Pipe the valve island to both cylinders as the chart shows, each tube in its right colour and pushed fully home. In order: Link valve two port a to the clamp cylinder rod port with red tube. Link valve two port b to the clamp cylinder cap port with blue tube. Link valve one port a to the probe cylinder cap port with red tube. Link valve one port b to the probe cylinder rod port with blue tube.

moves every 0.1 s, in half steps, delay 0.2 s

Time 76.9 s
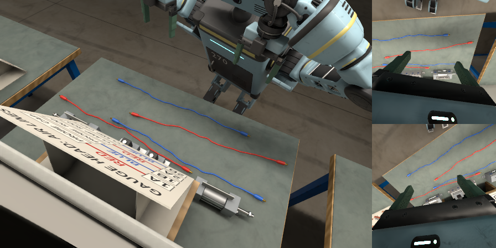C555 R484594412501600501574500432110e456569478 L557602373500600500574500433110e618576336

hold
B500498502
B500493508
B500486516
B501480524
B501474530
B501470535
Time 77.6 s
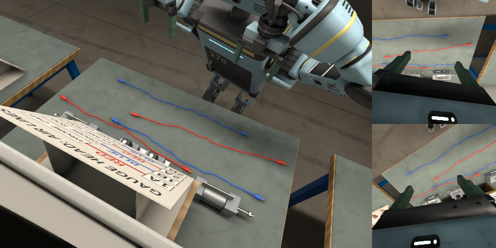C555 R483594411501600501576500435110e453569477 L558602375500600500576501435110e619576339

B502468538
B502467540
B502467539
B502468537
B501471534
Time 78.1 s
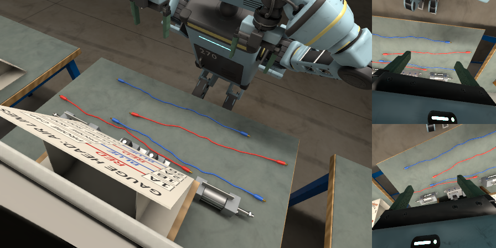C555 R477594409501600501584500446110e440569470 L556602383500600500585500447110e623576355

B501476529
B501482522
B500488515
B500494507
hold
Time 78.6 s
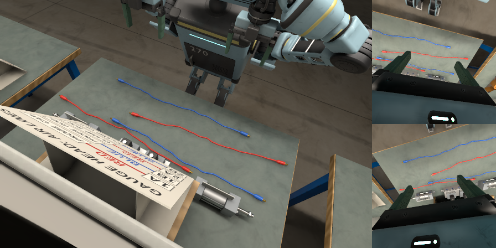C555 R473594406501600501590500455110e428569462 L554602390500600500590500456110e624576370

hold
hold
hold
hold
R483510500499508502497 L492510490500494500497
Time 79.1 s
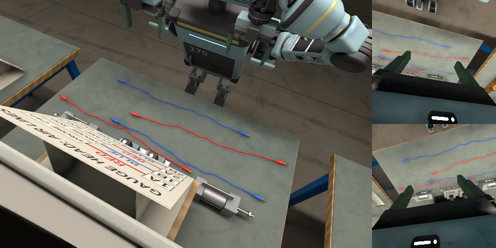C555 R473594406500600501590500456110e427569461 L555602390500600500590500457110e624576372

R464522499499516502489 L486520475497486500488
R443534497500524503500 L477528462496478499500
R431542498499530504492 L472534456496472499491
R423546498498534503500e467526533 L470540452494470501500
R421548498497534505492e468526536 L469542449494468501492
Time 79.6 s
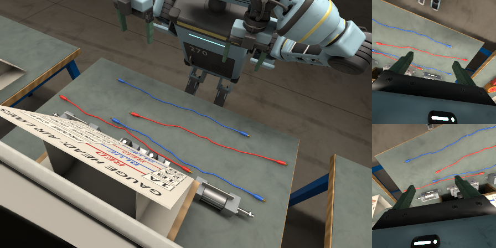C555 R464600406499600501583502444093e424572464 L551606384500600498595499468092e622577370

R420548500498534506500e470528533 L469542447494468501500
R418552499499536504492 L469544447494468501491
R419554497499536504500 L469548447494468501500
R418554499498536506493 L468550448494468501491
R418556499498536506500 L468550448494468501500e474510489
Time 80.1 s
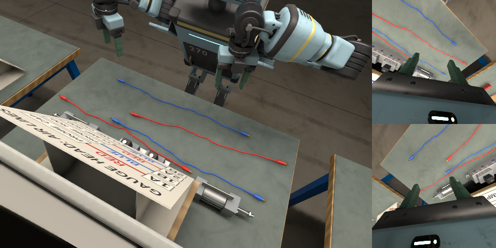C555 R442614406494600500560504420075e415580473 L543618370501600494600499499072e617580367

R418560499498536506492 L469552447493468500492
R421560498498534506500 L469552447493468500500
R420560500498534506492e486526520 L469556447494468501491
R421562498497536505500e489524516 L469556449494470501500
R420562500497536505492e489526512 L469556449494468501491
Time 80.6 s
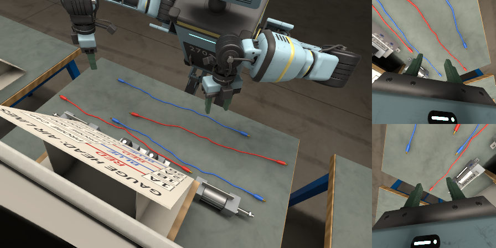C555 R419630406489599502530505405054e409589478 L534633355504599489596499529048e609584363

R420564500498534506500 L469556449494468501500
R421566498498534506492 L468560448494468501492
R422566497498536506500 L469560449494468501500e457522492
R422566499498536506500 L471560451494468501497
R430564500497534505500 L473558454493470500500
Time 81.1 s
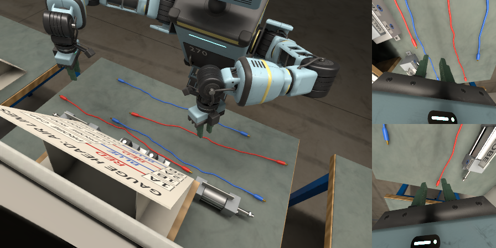C555 R397648406486599505496504400036e406597481 L525649341508599487583501556029e599591360

R437562500497534505500 L475558458493470500500
R444558500498536506500 L479554463494468501500
R448556501498534506497 L481552467494468501500
R458546500499528504500 L485544472494474501500
R468536500498522503500 L488534479494480501500
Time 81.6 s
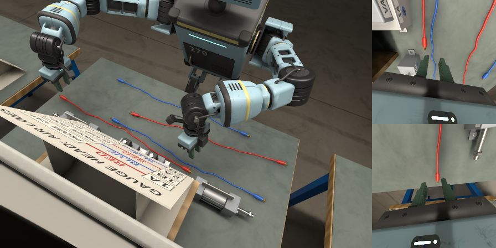C555 R379665406483598509463502407036e405604477 L519665330513598485562504578026e587599358

R481522499498514503500 L492520487497488500500
R490512500499508502500 L496510495500494500500
L498504499
hold
hold
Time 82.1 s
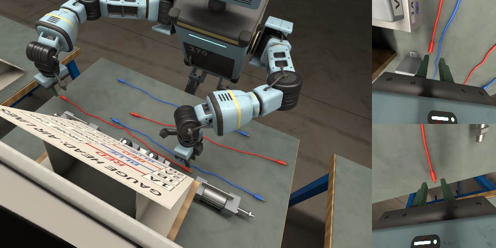C555 R373672406482598510449500414033e405608474 L517672326515598484551506586026e581604358

hold
hold
R500510500 L499510494499500502497e496496502
R499520502500500500496 L496520488499500502494e493504500
R499528502e501504496 L496530485
R499530502 L496538485500498500500
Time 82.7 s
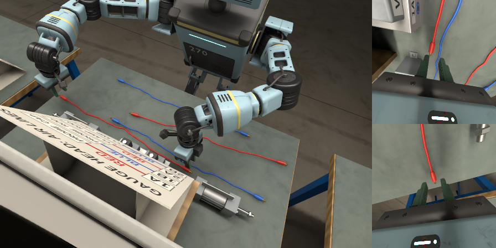C555 R373673406482598510449500414032e405608474 L516673325514598483551507586020e580604359

R498524499500498500500 L495536487
R499522502 L495536497
R500516500 L492522504501500498500
R500514500 L492512511505500496500
R500514500 L491506513508500496500
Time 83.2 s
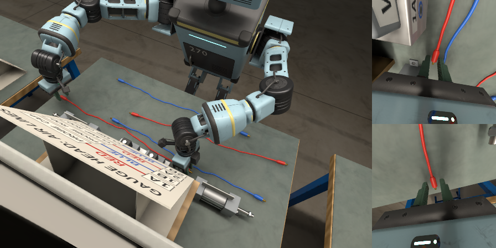C555 R373680406482598510450500414029e405610473 L515682323514598484550507586020e577610358

R500514500 L491506513508500496500
R500512500 L494506508507500497500
R500510500 L497504505
R500506500
hold
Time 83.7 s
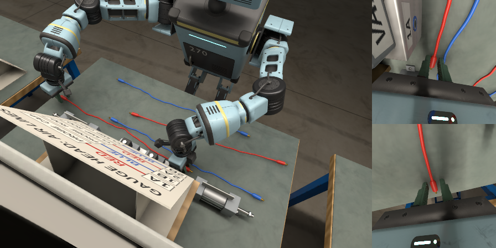C555 R373684406482598510450500414029e405611473 L513684325518598490550500587020e573612360

hold
R500504500500500500471 L499502502500500500481
hold
hold
hold
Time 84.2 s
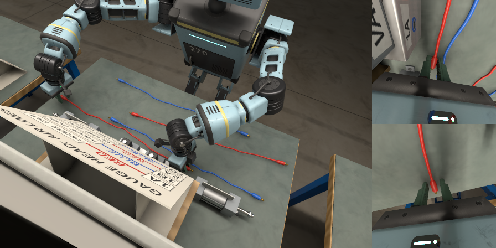C555 R373684407482598511450500414022e405612473 L513684326518598490550500587014e573612360

L500502497
hold
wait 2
R501490498500496500500 L502490497498504499500
R506476495500492500500 L505476496498508499500
R516460491500484500500 L512460494500514500500
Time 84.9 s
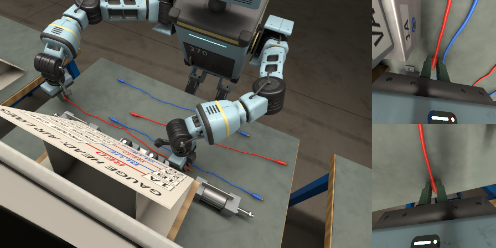C555 R373684407482598510450500413014e405612473 L513684326518598490550500586014e573612360

R528452488500478500500 L520454492500522500500
R542450478500472500500 L529452486500528500500
R555454470500466500500 L536454484500530500500e546468493
R568458465502464501500e504486498 L541458483500532500500e551468497
R577464459500464500500e510476482 L544464482500534500500e554474496
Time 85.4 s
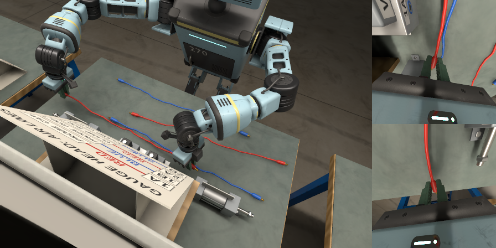C555 R380672402480598506468500405014e405607474 L518673323516598486566500575014e579607358

R584474456501464498500 L546474483503532500500
R589476452500464500500 L546478483500532500500
R592486452500466500500 L543486484500530500500
R594492453500468500500 L542490485500530500500
R595498452501468498500 L541496487500528500500
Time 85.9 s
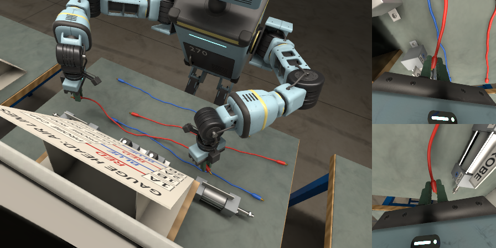C555 R403664390479598499502500400014e408602469 L530664318510598482586500551014e594601357

R594500449501470498500e529488445 L539500486500528500500
R594500449500470500500e532488444 L536500486500528500500
R594498449498470499500e533492445 L535500488500526500500
R596500450498470499500 L535500492500526500500
R593504450500470500500 L535504492500528500500
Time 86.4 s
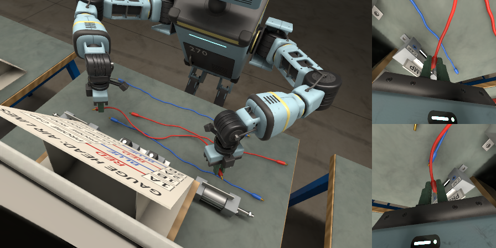C555 R429663377480598494531500405014e415599455 L541663314505598480596500526014e607601357

R594504449500468500500 L531504490500528500500
R594506449500468500500 L530506492500528500500e534504507
R593508450498468499500 L529508493500530500500e531500507
R589512452498468499500 L526512494500532500500
R585516455500466500500 L523516494500532500500
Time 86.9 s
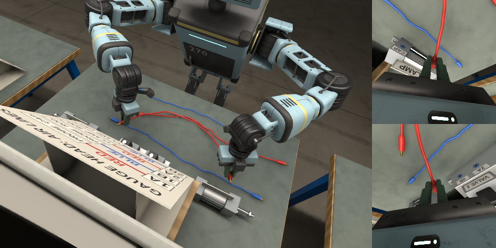C555 R455665363483598488558500418014e426600438 L550665312500598479600500500014e617603359

R577522459500464500500 L522520496500532500500
R563524466500464500500e542510468 L518524495500532500500
R546526476500466500500e528512478 L511526498500532500500
R528524485498470499500 L506524499500526500500
R513522492498476499500 L502520501500520500500
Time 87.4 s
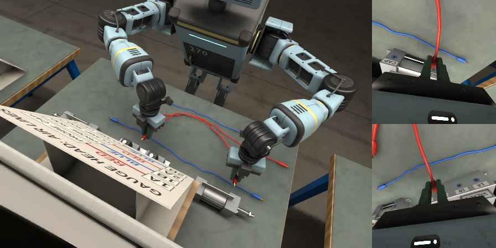C555 R475670352488598484581500442014e440603426 L556670311493598480595500469014e625606360

R504514498500486500500 L500512500500514500500
R500508500500492500500 L500508500500508500500
R500502500 L500504500
hold
R500500500
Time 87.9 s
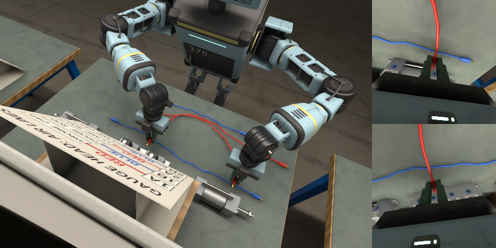C555 R478674350491598481590500456014e441606424 L556674311491598481590500456014e626609361

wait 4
R494502498 L503502492
R485506497 L506506485
R479508495 L507508480
R480506493 L507506480
R484504491 L504504481
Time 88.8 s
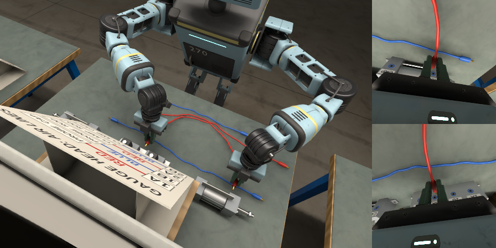C555 R476675350491598481590500456014e441607425 L557675309491598482590500456014e626609360

R490502490500500503500 L499502484
R492502490 L495502487
R494500488 L494500488
R494500488 L495500487
R494500488 L495498487499502502500e488492496
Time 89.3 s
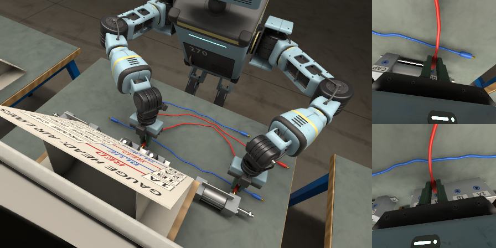C555 R472676347490598482590501456014e441608424 L557676304491598482590500456014e624610359

R495500487 L493500485e490496498
R490500483 L491500482e485502494
R489500480 L489500480e482502495
R489500480 L489500480
R489502478 L487500476
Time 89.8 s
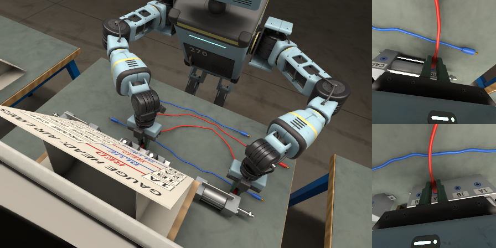C555 R471676344490598482590501456014e443610423 L556676301491598482589500455014e621610359

R487502476 L489500478
L489500480
hold
hold
R495502489 L494500488
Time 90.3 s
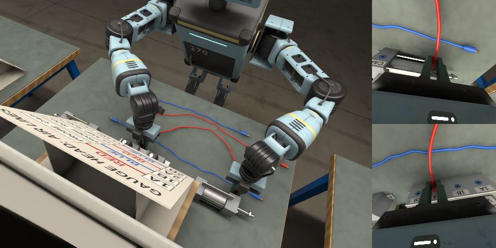C555 R470676343490598483590501456014e445610422 L555676300492598484589500455014e618610358

R498502496 L496500495
R499502502 L500500500
R500502503 L500500503
R499500504
hold
hold
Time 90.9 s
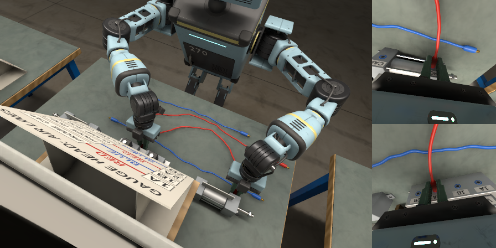C555 R470676343490598481590501456014e443609423 L555676300490598481589500455014e620610358

hold
R500500503501500498520 L500500503500500500520
hold
hold
R500500503
R502498501500502500500 L500498500500498500500
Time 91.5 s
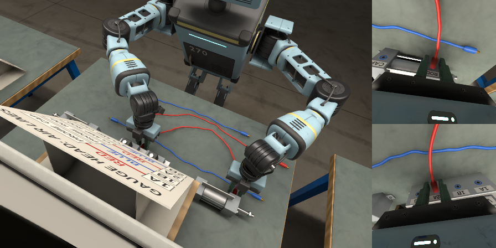C555 R470676343491598481590500456030e443610423 L555676301490598481589500455033e620610358

R499486504500508500500 L503484502500492500500
R499472509500516500500 L507470505500486500500
R491464516500524500500 L509464504500478500500
R485464521500530500500 L515468503501472498500
R474472526500532500500 L517474500501470498500
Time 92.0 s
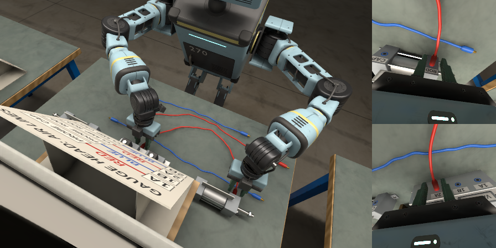C555 R470673345490598482587500450034e442607424 L556673301491598481592500460034e621609359

R469482530500534500500 L520480499500468500500
R465486532500536500500 L522486496500466500500e508488506
R465488532500536500500 L522490496500466500500e507488505
R467494530500536500500 L521494498500468500500e503492502
R466496528500534500500 L519496497500468500500e500496500
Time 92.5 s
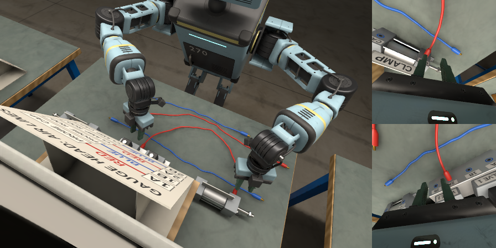C555 R463666352484598486567500426034e437602428 L561666301497598479599500489034e623605360

R468500529503534500500 L519500497503466500500e499496502
R472496527500536500500e486486517 L518496495500466500500
R472502527500536500500 L519500497500468500500
R473500525500534500500 L519502497500468500500
R472504527500536500500 L518506498500466500500
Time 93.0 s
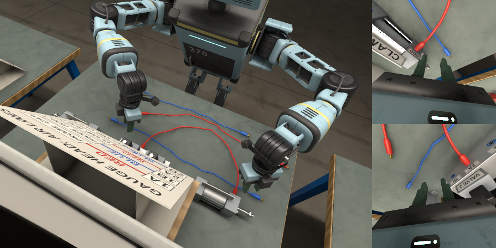C555 R455665360480598492539500408034e432600433 L566665300504598479598500520034e623603360

R472504527500536500500 L517504497500466500500
R472506527500534500500 L518506498500468500500
R473508525500534500500 L517508497500468500500
R473508525501536498500 L517508497500466500500
R476510524501536498500 L517508497500466500500
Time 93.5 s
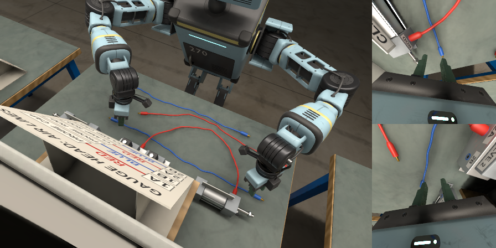C555 R447666367479598498506500400034e427599438 L571666299510598481587501550034e624604360

R477512523500534500500 L516512499501468498500
R480514522500534500500 L514514500503468500500
R482516519500534500500 L513516499502468501500
R483518517500534500500 L511516498500468500500e492502497
R485516514500530500500 L508516499500474500500e492502497
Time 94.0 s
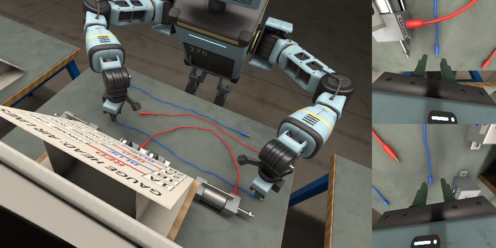C555 R440669374480598506473500404034e423600442 L576669299515598486567500574034e623605360

R489512509500522500500 L504512501500480500500e496500499
R493508507500514500500 L504510501500486500500
R498502503500508500500 L503502500
L503504500500498500500
R500500500
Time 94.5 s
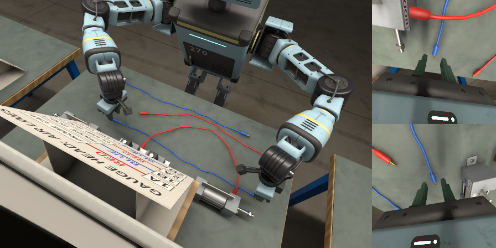C555 R437672377482598510451500413034e422602443 L578672299518598490549500587034e621606359

L500500500
hold
R500502500 L500500500
R496512502500494500500 L499510502
R494522505500490500496 L496522502500500500496
R494532505500490500500 L495532504
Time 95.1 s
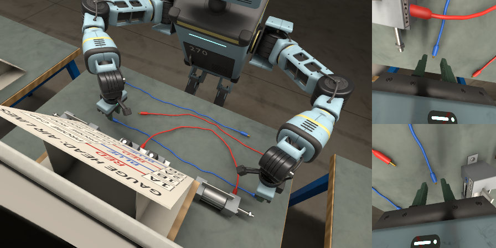C555 R437672377482598511449500414034e422602443 L578673299518598490548500588034e621606359

R495536504500492500500 L495536504
R496534502500494500500 L499536502
R497530500 L500528500
R500522500 L500520500
R500514500 L500512500
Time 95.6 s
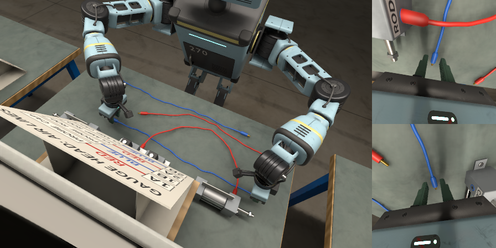C555 R435681379481598509456500410030e420606444 L578681299518598490548500588030e621610359

L500508500
hold
hold
R500502500500500500471 L500504500500500500470
hold
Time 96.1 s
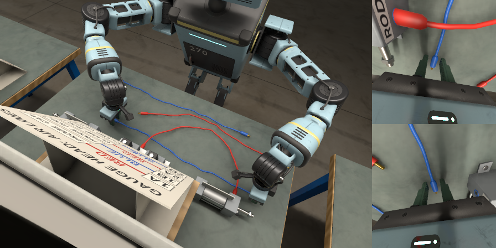C555 R435684379481598509457500410030e420608443 L578684299518598490548500588030e620611358

hold
hold
hold
hold
R502490504500498500500e498484503 L503490507500502500500
R505476511500496500500 L507476515500504500500
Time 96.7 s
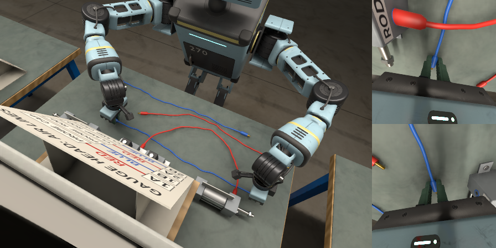C555 R436684379481598509457500410014e420608443 L578684300518598490548500588014e620611358

R514456522499490502500 L515458530500510500500e537472514
R519444533499484502500 L520446545500516500500
R526440543500478500500 L524440560500522500500
R534440548501472498500 L523440572501528498500
R540436545502466501500 L519436577501532498500
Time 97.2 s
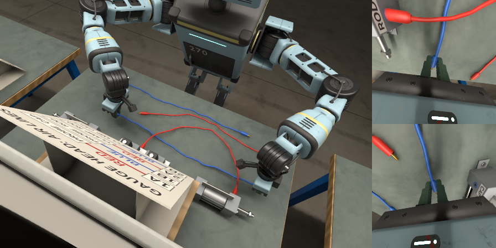C555 R438675383480598507464499407014e419601448 L580675306517598488554501584014e628607361

R542442541502464501500 L512442577501534498500
R542452534502464501500 L501452572503536500500e538484529
R543462523502464501500 L489460565503538500500
R540472509502464501500 L473470552501538498500
R539480493500462500500e511482491 L459482537500536500500
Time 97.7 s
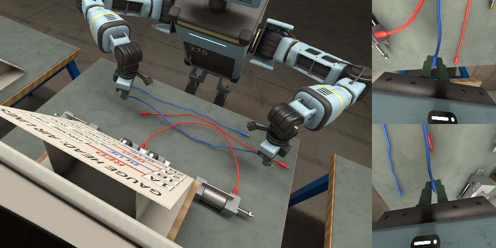C555 R449660394478598500494499400014e416593456 L584660325513598483577501564014e645602371

R535492478500462500500 L447494524502536501500
R531496463500462500500 L435496513502538501500
R527502448500462500500 L423500498500538500500
R523502436500464500500 L415500485500536500500
R518506425500464500500 L411506477500536500500
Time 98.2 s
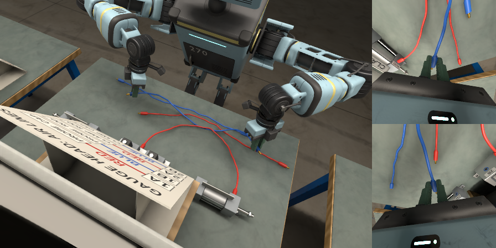C555 R459655391479597493529500404014e419590452 L572655335507598480594500533014e642599370

R516510421499462502500 L407510472500538500500e421492469
R514516420499462502500 L408518468499538502500e423496473
R512524423499462502500 L412524468499536502500
R513534429497462500500 L422532472499536502500
R512542438497464500500 L433540478499536502500
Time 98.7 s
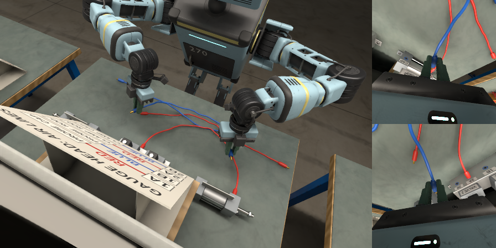C555 R464657371482597487561500421014e427594440 L548658329500598480600500498014e622597361

R510546454500464500500 L448546483499536502500
R509550470500466500500 L462548491499534502500
R506546485499472502500 L479544495499526502500
R503536492499480502500 L491536499500520500500e495516497
R500524497500488500500 L497524500500512500500e498506499
